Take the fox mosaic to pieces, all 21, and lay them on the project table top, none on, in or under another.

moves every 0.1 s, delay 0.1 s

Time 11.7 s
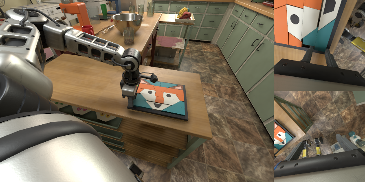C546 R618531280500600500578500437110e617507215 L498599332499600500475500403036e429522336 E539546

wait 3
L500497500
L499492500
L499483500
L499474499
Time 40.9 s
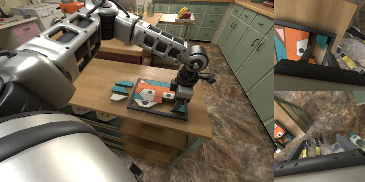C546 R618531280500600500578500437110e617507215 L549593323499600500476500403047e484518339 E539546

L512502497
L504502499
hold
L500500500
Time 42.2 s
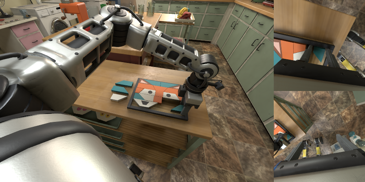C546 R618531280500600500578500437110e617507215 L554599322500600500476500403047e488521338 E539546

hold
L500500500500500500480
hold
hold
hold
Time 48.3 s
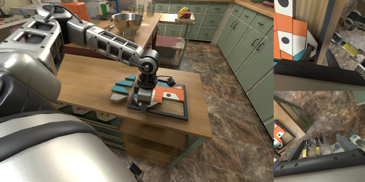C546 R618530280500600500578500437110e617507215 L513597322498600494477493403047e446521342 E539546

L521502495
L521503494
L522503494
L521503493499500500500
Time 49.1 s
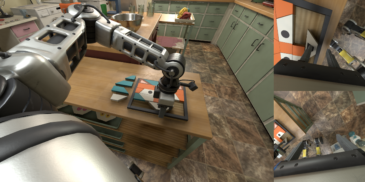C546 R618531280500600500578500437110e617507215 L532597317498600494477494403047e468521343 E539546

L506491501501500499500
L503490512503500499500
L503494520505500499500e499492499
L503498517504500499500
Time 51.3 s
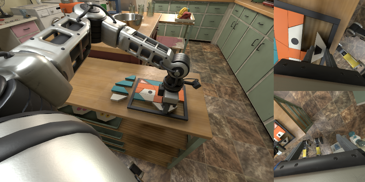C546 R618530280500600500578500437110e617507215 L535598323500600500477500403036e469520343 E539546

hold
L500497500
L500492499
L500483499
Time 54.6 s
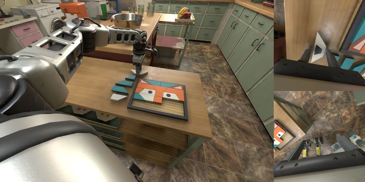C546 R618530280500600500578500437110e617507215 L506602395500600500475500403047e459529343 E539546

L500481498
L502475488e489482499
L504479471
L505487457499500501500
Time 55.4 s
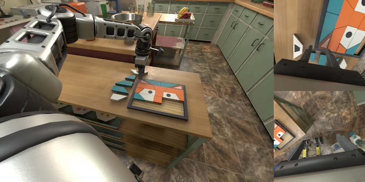C546 R618530280500600500578500437110e617507215 L510591367499600498475497403047e446521341 E539546

L507502445498500500500
L507502446497500500500
L507501446
L506500451498500501500e506496501
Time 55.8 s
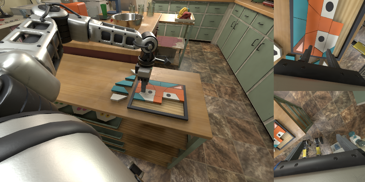C546 R618530280500600500578500437110e617507215 L513592346499600495475495403047e444520341 E539546

L505501462498500501500e508496501
L504502476
L502503488
L501503495
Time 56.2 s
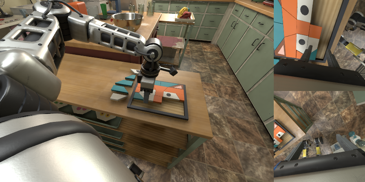C546 R618530280500600500578500437110e617507215 L515592331498600494475494403047e446519341 E539546

hold
hold
hold
L500507501
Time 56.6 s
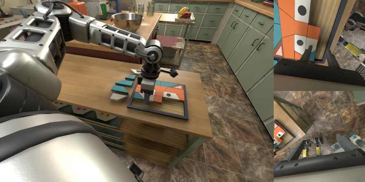C546 R618530280500600500578500437110e617507215 L515592331498600494475493403047e446519341 E539546

L500513499
L499511493
L497504486
L495501483
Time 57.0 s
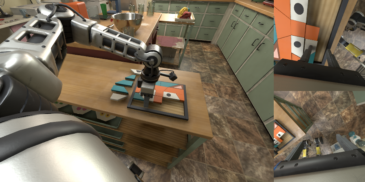C546 R618530280500600500578500437110e617507215 L514596328498600494475494403047e447520342 E539546

L495500484
L496495490500500500500
L499490498501499500500
L506490511504500499500
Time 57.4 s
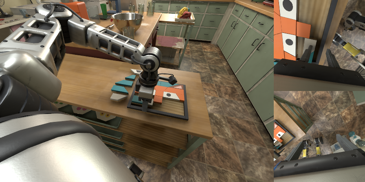C546 R618530280500600500578500437110e617507215 L513594324498600495475494403047e446520341 E539546

L511494521505500499500
L509497518504500499500
L504499508
L501500502
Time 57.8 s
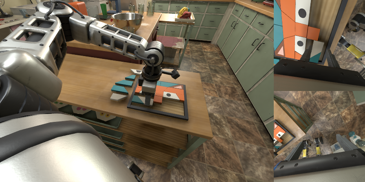C546 R618530280500600500578500437110e617507215 L516592330500600500476500403047e447519342 E539546

hold
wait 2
L500503502500501500500
L501507503500503500500
L501512503
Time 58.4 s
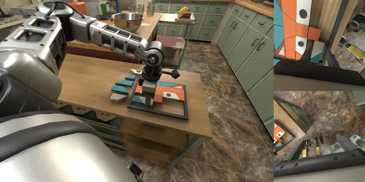C546 R618530280500600500578500437110e617507215 L516593331500600500475500403047e447519342 E539546

L500514501e505502501
L500509500
L500503500
hold
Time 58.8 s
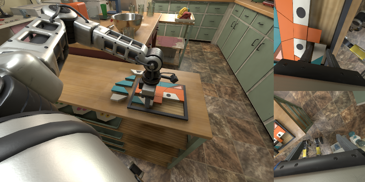C546 R618530280500600500578500437110e617507215 L517598332500600500473500404047e449521342 E539546

hold
L500499500500500500480
hold
hold
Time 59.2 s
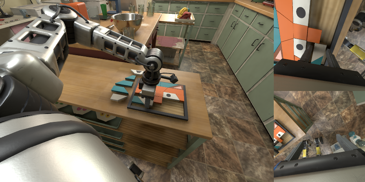C546 R618530280500600500578500437110e617507215 L517598332500600500473500404036e449521342 E539546

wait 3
L501499500
L500494501
L498488503
L498479502
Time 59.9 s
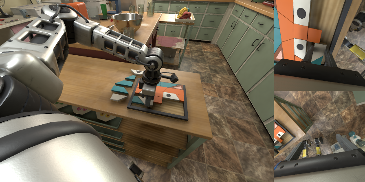C546 R618530280500600500578500437110e617507215 L517597332500600500473500404036e449521342 E539546

L497473501
L487474503
L474481507
L460492510
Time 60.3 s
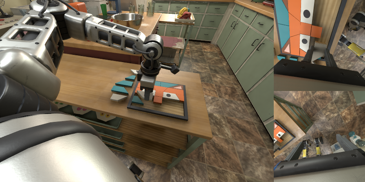C546 R618530280500600500578500437110e617507215 L514587333500600500473500404036e443517341 E539546

L452501511500499500500
L448506512
L448506513500499501500
L448506513
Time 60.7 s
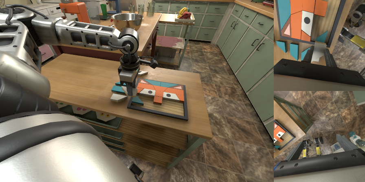C546 R618530280500600500578500437110e617507215 L494586338501600500474501403036e423522332 E539546

L449507513
L449509513500499501500
L453511513
L467520508
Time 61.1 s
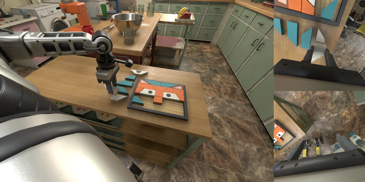C546 R618530280500600500578500437110e617507215 L469590344500600500475500403036e402530314 E539546

L482529504
L493528501500500500500
L498521500
L500511499
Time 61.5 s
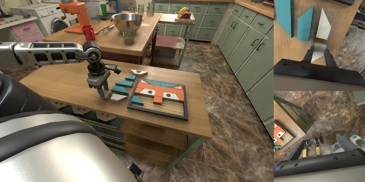C546 R618530280500600500578500437110e617507215 L462601346500600500475500403036e400531312 E539546

hold
hold
hold
L500500500500500500514
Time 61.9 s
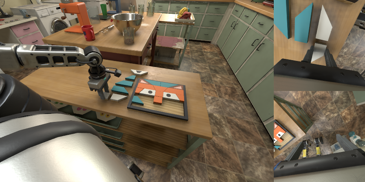C546 R618530280500600500578500437110e617507215 L462602346500600500475500403036e400531312 E539546

L500499500500500500511
hold
hold
L500498500e500504498
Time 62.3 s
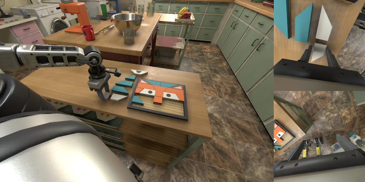C546 R618530280500600500578500437110e617507215 L462602346500600500475500403047e400531312 E539546

L500487500
L504476500
L520477496
L537483492
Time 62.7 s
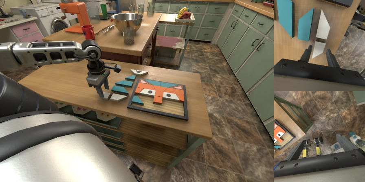C546 R618530280500600500578500437110e617507215 L466594345500600500475500403047e401531313 E539546

L547492489
L550498488500501500500
L551500487e544482536
L550501486
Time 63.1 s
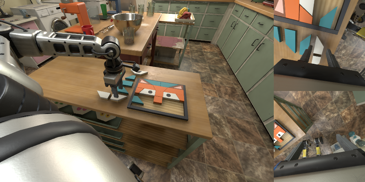C546 R618530280500600500578500437110e617507215 L484592340500600500474500403047e412526325 E539546

L542501489
L531502491
L518502496500501499500
L508503499
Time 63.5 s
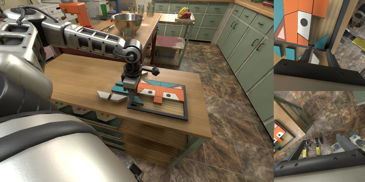C546 R618531280500600500578500437110e617507215 L501593336500600500474500403047e431521337 E539546

L502502500
hold
hold
L501503500
L501506500
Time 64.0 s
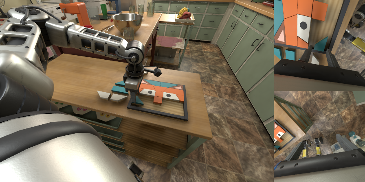C546 R618531280500600500578500437110e617507215 L501594336500600500473500404047e431521337 E539546

L501511500
L500513500
L500509500
hold
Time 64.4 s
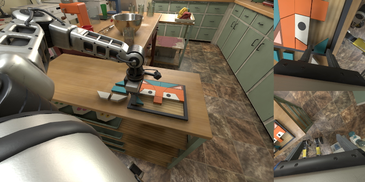C546 R618531280500600500578500437110e617507215 L502598336500600500473500404047e432523337 E539546

hold
hold
L500500500500500500480
L499499501
hold
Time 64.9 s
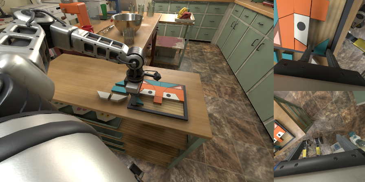C546 R618531280500600500578500437110e617507215 L502599336500600500473500404040e432523338 E539546

hold
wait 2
L500497500
L501492499
L501483499
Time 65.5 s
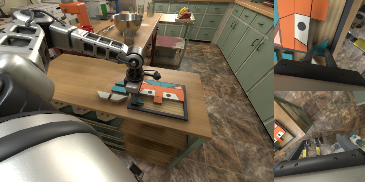C546 R618531280500600500578500437110e617507215 L502598336500600500474500404036e432523337 E539546

L502475500
L495473504
L483476510
L470485517
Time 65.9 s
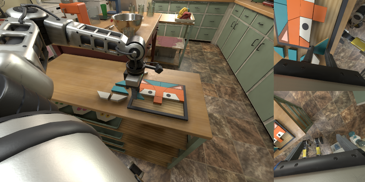C546 R618531280500600500578500437110e617507215 L500587337500600501473501404036e427521335 E539546

L460496523500499501500
L455503526
L452505527
L452505526500499500500
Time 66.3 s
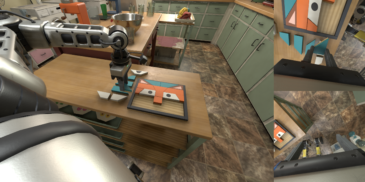C546 R618531280500600500578500437110e617507215 L486586346500600500474500403036e416524328 E539546

L454506525
L456507524
L457509524
L465516520e491507487
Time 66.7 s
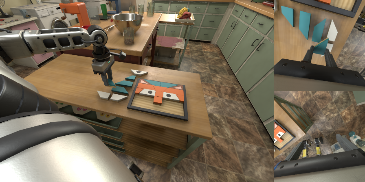C546 R618531280500600500578500437110e617507215 L465588357500600500475500403036e405529317 E539546

L478527512e497505495
L491530505e501502500
L498525501e503500502
L500516500
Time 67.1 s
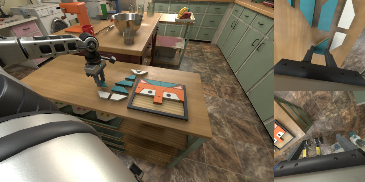C546 R618530280500600500578500437110e617507215 L455598362500600500475500403036e402530315 E539546

hold
L500501499
hold
hold
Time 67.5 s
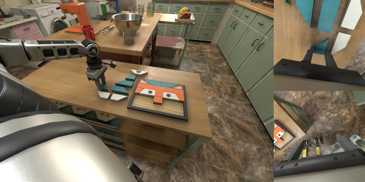C546 R618530280500600500578500437110e617507215 L455602362500600500475500403036e403530315 E539546

L500500500500500500514
L500500501500500500511
hold
hold
